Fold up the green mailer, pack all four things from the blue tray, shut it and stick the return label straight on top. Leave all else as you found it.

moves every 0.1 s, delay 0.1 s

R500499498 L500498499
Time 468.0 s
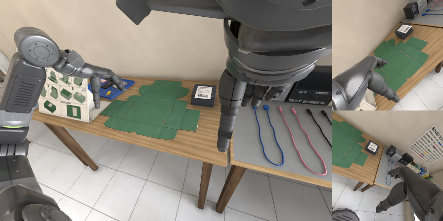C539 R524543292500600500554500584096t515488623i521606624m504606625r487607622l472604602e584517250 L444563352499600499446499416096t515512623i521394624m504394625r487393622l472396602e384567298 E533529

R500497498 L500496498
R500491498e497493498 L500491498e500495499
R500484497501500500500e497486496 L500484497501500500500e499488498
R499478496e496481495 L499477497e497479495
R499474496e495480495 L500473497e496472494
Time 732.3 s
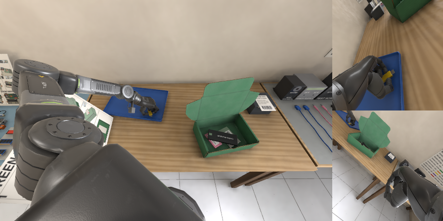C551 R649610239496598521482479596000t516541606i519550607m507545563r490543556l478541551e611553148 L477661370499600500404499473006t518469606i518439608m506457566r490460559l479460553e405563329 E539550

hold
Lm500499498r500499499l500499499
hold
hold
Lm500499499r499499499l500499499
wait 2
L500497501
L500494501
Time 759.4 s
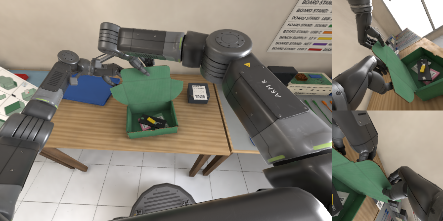C553 R480593373550587503485506599002t515537625i521553626m504554625r488552622l473555609e535546322 L451611372540591508410541483030t515476624i521431626m504431625r487430622l472428609e408583291 E491551

Rt501507497i500497498m500500499r500497500l500496500
Rt502519493i499492496m500498498 Li500500499
Rt503530486i499488493m501495496
Rt504530486i499487494r501494497
Rt504530486i499486493m501493497r501493496l500499500
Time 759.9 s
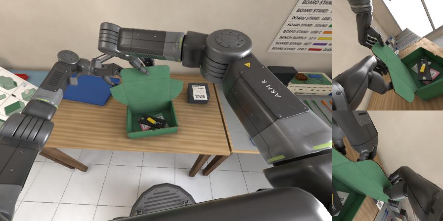C553 R480594372550587503485506599000t515539624i521552625m505552624r487552623l472551610e535546322 L451612372540591508410541483029t515476624i521431625m504431625r487430622l472428609e408583291 E491551

R502498499502500501500t503529486l501498499
R502499497507500501500m500494497l501498499
R503500494513500502500r501494497 Li501499501
R504501492517501503500t504529486
R504501492517501503500
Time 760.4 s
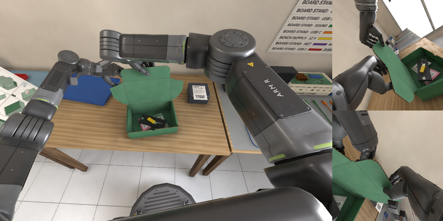C553 R480594371548586516485491598000t515539624i518551624m505552624r487551622l472551609e539546323 L451611372540591508410541483030t515476624i522430626m504431625r487430622l472428609e408583291 E491551

R503502492517501503500 Li500501500
R502503492517500503500
R502504492517500503500 L501499499
R502505492517499504500
R503505492517499505500
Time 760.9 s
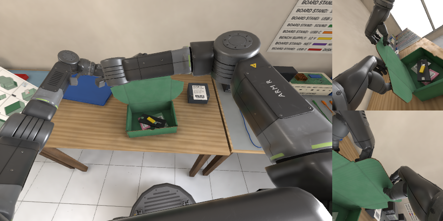C553 R480594369543580541485462591000t514539624i518551624m505552624r487552622l471552610e542547324 L451611372540591508410541483030t515476624i522431626m504431625r487430622l472428609e407583291 E491551

R503505493515499505500
R502504496509499503500e499502500
R502504499504500502500
hold
hold
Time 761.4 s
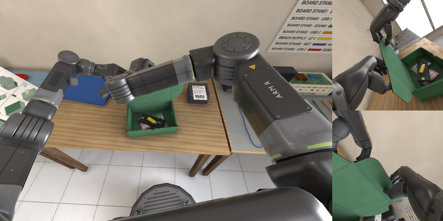C553 R481594368539575553484449585000t514539624i518551624m505552624r487552622l472552610e543548324 L451612372540591508410541483030t515476624i522431626m504431625r487430622l472428609e408583291 E491551

R502503499
R503504497504498504500
R504505495508495507500
R505505494510494509500
R506505495510494509500
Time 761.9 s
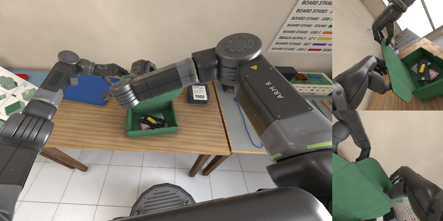C553 R481595367532573561483441579000t514539624i518552624m505552624r487551622l472552610e546549324 L451612372540591508410541483030t515476624i522431626m504431625r487430622l472428609e408583291 E491551

R506506495510494509500
R506506495509494509500t505528487l499497499
R505505497506496506500
R504504499
hold
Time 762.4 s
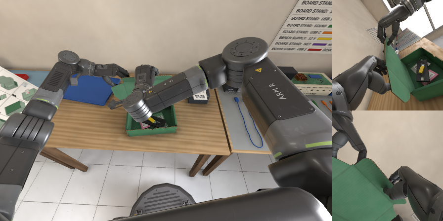C553 R481595365519567572483430569000t514540624i518552625m505552624r487551621l472551609e551551325 L451612372540591508410541483030t515476624i522431626m504431625r487430622l472428609e408583292 E491551

hold
R501499500500500500500
hold
hold
hold
hold
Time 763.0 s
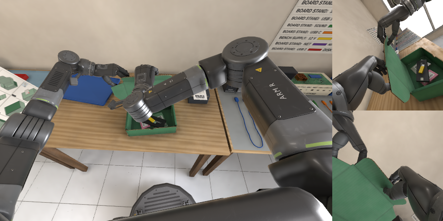C553 R481595365520567572482431570000t514540624i518552625m505552624r487551621l472551609e550551325 L451612372540591508410541483030t515476624i522431626m504431625r487430622l472428609e408583291 E491551

R501499499500500500500
hold
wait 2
Rt504522491i502487495m500495498r501495498 L507498500500502500500
R501499500500500502500t501509497i501495498m500498499r500498499l500499500 L513497501500503500500
R498498502496500504500t500499500i499500500m500501500r500501500l500501500 L518496503500504500500
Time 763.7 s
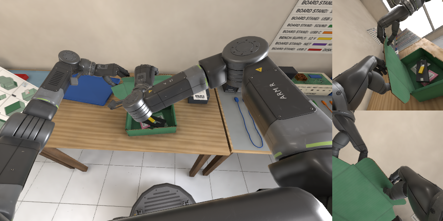C553 R481595365520567571482431570000t514539624i521552625m504552624r487551621l472552609e551551325 L453611372541591507410541485030t515476624i522431626m504431625r487430622l472428609e409583293 E491551

R494498504491499505500t500499500i498501500l500501500 L517496504500503500500
R490496505487497505500t500499500i499502500m500502500r500502500l500501499 L512496503
R488494505486496504500t501499500i499503500m500502500r500502500l501501499 L505498500500501500500
R487491504486496504500t501496500i499506500m500505500r500507500l500505500
R487490503486497504500t502490500i500511500m500511501r500513500l500517500
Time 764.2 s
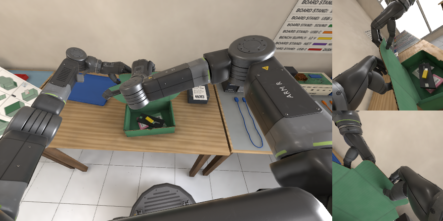C553 R476594367512582557483446582006t514535624i518556625m504556624r487555622l472556609e553550324 L457611373541591506410541488030t515476624i522431626m504431625r487430622l472428609e413581295 E491551

R488490503486497504500t501488500i502512500m500512501r501510499l501514500e501493500
R489490504487497504500t501493500r500509500l501508499e500493500
R489490504487496503500i502504500m500504500r500505500l501503500e499494499 Le501498501
R489490504486496503500e499495499 Li499500500
R489491504486497504500 Le502496501
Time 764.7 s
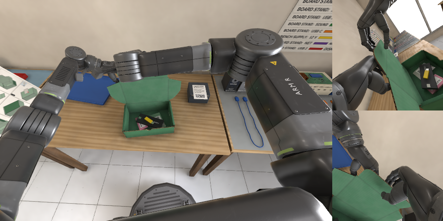C553 R469590369504594534480468593028t515525624i520568625m504568625r487569621l473571609e553547324 L457611374541591506410542488030t515476624i521431626m504431625r487430622l472428609e413582295 E491551

R489493503486497504500
R489493503487497503500
R489489504488497503500 Li501500500
R494494502492498502500
hold
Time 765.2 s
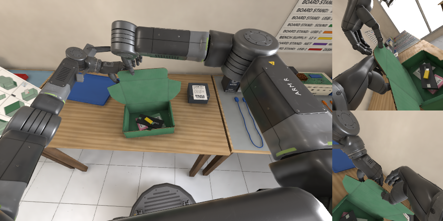C553 R464586370499599515477485596028t515525624i520568625m504568625r487569621l473571610e550546324 L457610373541591506410542488030t515476624i521431626m504431625r487430622l472428609e413581295 E491551

hold
hold
R501499497501499501500t500505500i501496500m500496500r500495500l500495500
R501499495502499500500
R500499494502499500500t500505500i500496500m500496500r500495500l500495500 Li499500499
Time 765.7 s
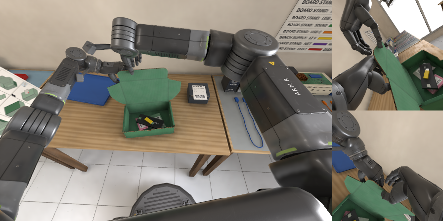C553 R464586369498599516476484596022t515529624i521565625m504565625r487565621l473567610e551546324 L457610373541591506410542488030t515476624i521431626m504431625r487430622l472428609e413581295 E491551

R500499494503500500500t500504500i500496500m500496500r500495500l500494500
R500499494503499501500t500504500i500496500m500496500r500495500l500494500e501497500
R501499494t500504500i500496500m500496500r500495500l500494500
R502498494502499500500t499504500i500496500m500496500r500495500l500494500 Li501500501
R502499494502499500500t499504500i500496500m500496500r500495500l500494500
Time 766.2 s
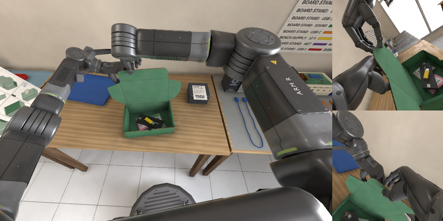C553 R464586367497598520475480595010t515535624i521559625m504559625r487558622l472559610e551545324 L457610373541591506410542488030t515476624i521431625m504431625r487430622l472428609e413581295 E491551

Rt500504500i500496500m500496500r500495500l500494500
Rt500505500i500496500m499496500r500495500
Rt500505500m499496500
Rt500505500i500501500m500495500
Rt500504498i500498499m500500499r500498500
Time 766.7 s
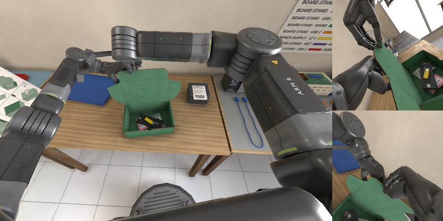C553 R464586366497598521475479594000t515540625i521556626m504553626r487552622l472553610e552546324 L457610373541591506410542488030t515476624i521431626m504431625r487430622l472428609e413581295 E491551

R501499499t501510496i499494498m501499499
Rt502516493i499490496m500497497
Rr501497499
Ri499490497m500496498r501496498l500499500
hold
hold
Rr500497499
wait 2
R501500494508500501500
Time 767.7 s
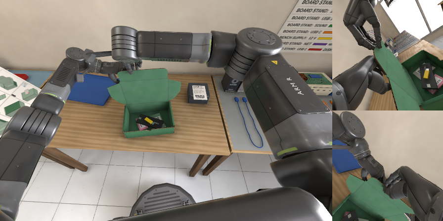C553 R464586366497598521474479594000t515541624i520555626m504553624r487550622l472552610e552546324 L457610373541591506410541488030t515476624i521431626m504431625r487430622l472428609e413581295 E491551

R501503488516500502500
R501505485521500502500
R501507485521501502500
R501509486520501503500
R501511487520500503500e493510500
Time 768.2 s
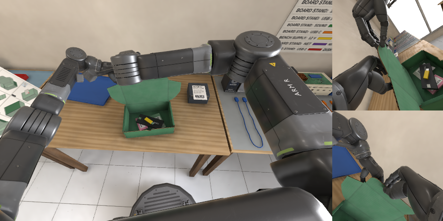C553 R464587362494588548476452585000t515541624i520555626m504553625r487551622l472552610e552549325 L457610373541591506410541488030t515476624i521431626m504431625r487430622l472428609e412581295 E491551

R501513487520500502500
R501514487520500502500t501514495i500491496r501495498
R501516487517500502500
R501517488513500501500
R501519489508500501500
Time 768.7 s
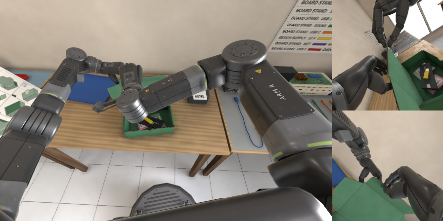C553 R464591357491567574479427564000t515542624i521555625m504554625r486551622l472552610e548555325 L457610374541591506410541488030t515476624i521431626m504431625r487430622l472428609e413581295 E491551

R500520491e493511499
R500521493
R500521495
R499521497t502516494m500498500r501498499
R499522499
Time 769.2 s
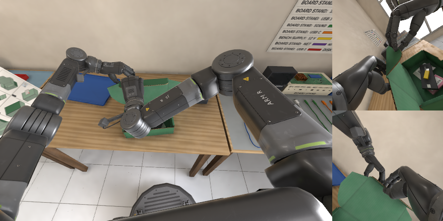C553 R465600354490563577479423560000t515539625i521554625m504554624r487549621l472552610e545561324 L457610374541591506410541488030t515476624i521431626m504431625r487430622l472428609e413581295 E491551

R499522502
R499522503i500493497
R499516503
Rt500510496i500496499m501496498
R501501502t501505498i500499500m501498499r500502500l500501500
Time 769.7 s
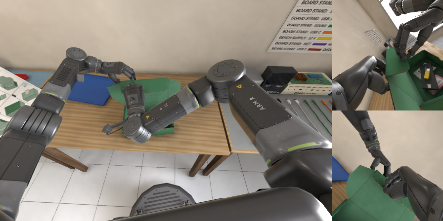C553 R464608354490563577479423561000t515543623i521552624m504553625r488548621l472552610e545566323 L457610374541591506410542487030t515476624i521431626m504431625r487430622l472428609e413581295 E491551

Rt501505498i500497499 Li500500499
Rt501507498m500499500
R502501501t501505498i500498499m500501500r500502501l500502500
R504503499t501496500i500505500m500506500r500508501l499508500 Li501499500
R504505499500501499500t501487501i500512501m500511501r500511500l500510500e503508499
R504506500t500483501i500513501m500509500r500514500l500512500e503512498 Li501499501
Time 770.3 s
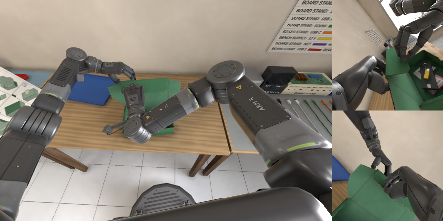C553 R465609354490564576479424561003t515539623i521557624m504558625r488556621l472559610e545567323 L457611373541591506410541488030t515476624i521431625m504431625r487430622l472428609e413581295 E491551

R503509505500501500500t500486501i500512501m500509501r500511500e504516497
R502512510t500493501i500509501m500507501l500507500e504516497
R501515514t500498500m500507501r500503500
R501516516m499506501
R501513514i499503500m500502500
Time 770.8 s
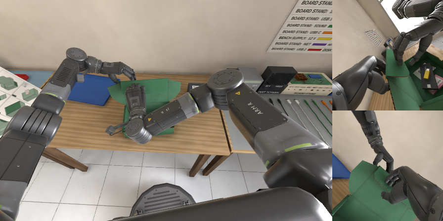C553 R465614357491564577479423561027t515526624i521568625m504568625r488567621l472569610e547573322 L457611374541591506410542488030t515476624i521430626m504431625r487430622l472428609e413581295 E491551

Rm500499500
R502498498i499500500m500498500
R503489488 Li501501500
R503481483i500499500
R503477482i500500501e499489503
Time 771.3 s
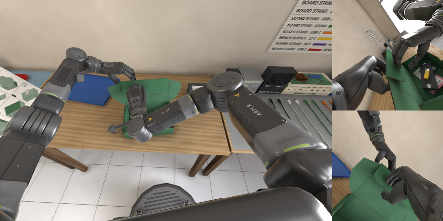C553 R465614357491564577479424561027t515526624i520569625m504568625r488568621l472570610e547573322 L457611373541591506410542488030t515476624i521431626m504431625r487430622l472428609e413581295 E491551

R504475483e500487503
R506475483i501498500e501487503
R508476483 Li499500500
R509478482
R508482485
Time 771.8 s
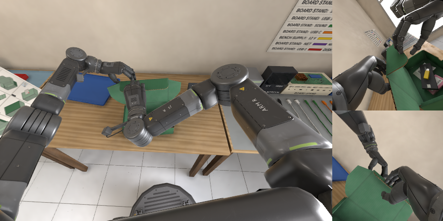C553 R467602348491564576479424561026t515526624i521568625m504568625r488568621l472570610e549567323 L457610373541591506410542488030t515476624i521431626m504431625r487430622l472428609e413581295 E491551

R505491491
hold
hold
hold
hold
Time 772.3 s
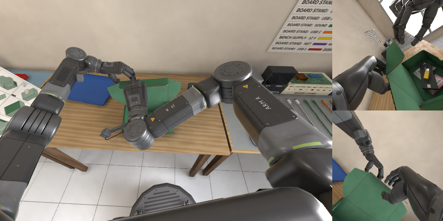C553 R469599345491564577479424561026t515526624i521567625m504568625r488568621l472570610e549566323 L457610373541591506410542488030t515476624i521431626m504431625r487430622l472428609e413581295 E491551

hold
R500499499
hold
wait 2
R519496501492502506500t500494500i500506500m500506500r500507500l500507500 L478497500500498502500t500506500i500494500m500494500r500494500l500495500
R537494503484503512500t500491500i500509500m500509500r500509500l500509500e548499501 L457495501500495503500t500507500i500493500m500493500r500493500l500493500
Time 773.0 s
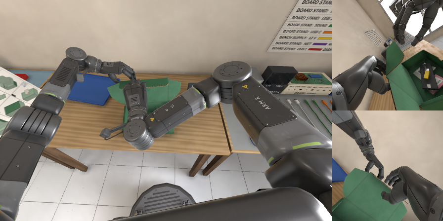C553 R470599345490566574482425564029t515525624i521569625m504569625r488569621l472571610e551567323 L455610373540591506410541487032t515477624i521430626m504430625r487429622l472427609e412580295 E491551

R548492505480503516500e564496498 L447492501498492504500m500494500
R548491505479503516500 L454492500495489503500
R548492507480502515500 L463491498490484501500
R548495510481501514500e570495480 L471492497486479499500
R548499516484499511500e569491474 L476492495484477498500
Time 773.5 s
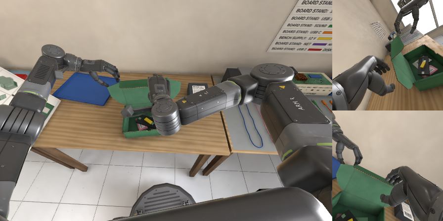C553 R493597348473583549501450586044t515517624i521576625m504577625r488577621l472578610e584565319 L433607374536593503414535462043t515482624i521424626m504424625r487423622l472421609e402577290 E491551

R547503520486498508500e565491469 L477492495484476498500
R548505523488496507500e559490464 L476493495484476498500
R548506524489496506500 L476492495484476497500
R548507524489496506500 L476493495484476497500
R547507523488496506500 L477493495485477498500
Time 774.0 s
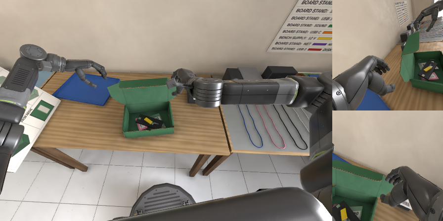C553 R513600358462587530501468595044t515517624i521576625m504577625r488577621l472578610e612561302 L421604372540591494436523426043t515482624i521424626m504424625r487423622l472421609e391578282 E491551

R547506523488495507500 L485496496490485499500
R545505521489496507500 L494498498496493499500
R530503514
R512500505498499502500
hold
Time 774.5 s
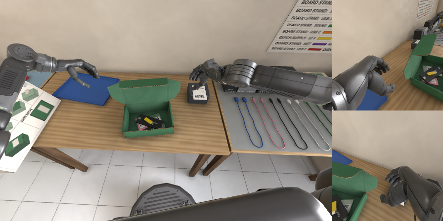C553 R532602367452587513498484599044t515517624i521576625m504577625r488577621l472578610e621558291 L416603371544590491452515414043t515482624i521424626m504424625r487423622l472421609e388578280 E491551

hold
hold
L500498499
hold
hold
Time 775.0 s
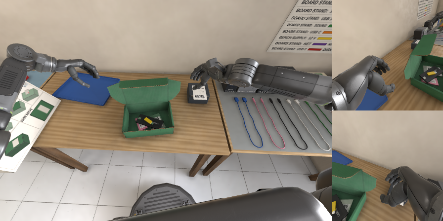C553 R532602367452587513498484599044t515517624i521576625m504577625r488577621l472578610e622558291 L416603371544590491451515414043t515482624i521424626m504424625r487423622l472421609e389577280 E491551

hold
R497494517493497499500e488488516 L502498496498493500500
R493490532487494498500 L504496494496485500500
R483491532488493499500 L504495493495480500500
R475502518492495499500 L504495493495480499500e482498479
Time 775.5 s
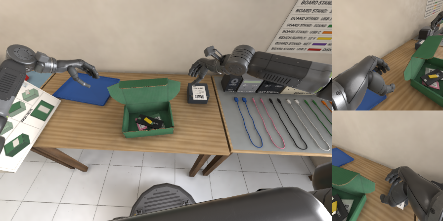C553 R529601376453588499491497600044t515517624i521576625m504577625r488577621l472578610e615553299 L417603370544589494466511407043t515482624i521424626m504424625r487423622l472421609e385579274 E491551

R468510505 L504493492495480499500e484496481
R467513497 L504493491495480499500
R470516494 L506494491495480499500
R475517496 L507495492495481499500
R480518497 L514500495495485500500
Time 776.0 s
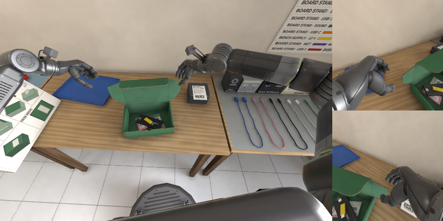C553 R515607376453588495489500599044t515517624i521576625m504577625r488577621l472578610e605556308 L420600367546589502500502400043t515482624i521424626m504424625r487423622l472421609e378577266 E491551

R483517498e487506509 L521505499497489500500
R489511498 L531512501498494500500
L535516503
L534518502
L528517502
